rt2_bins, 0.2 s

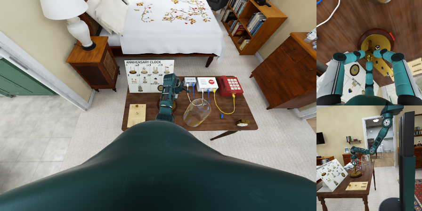R 556 -159 157, 0 0 -100, -46 89 0, 25, tips 0 -21 151, 18 11 151, -18 10 152. Base. Head -3 62. Camera 94 -3 877, 46 -2 -89, -5 -100 0

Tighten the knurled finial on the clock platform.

0 129 128 128 128 128 125 222 128 132 130 125 125 130 133 124 129 128 128 128 128 128
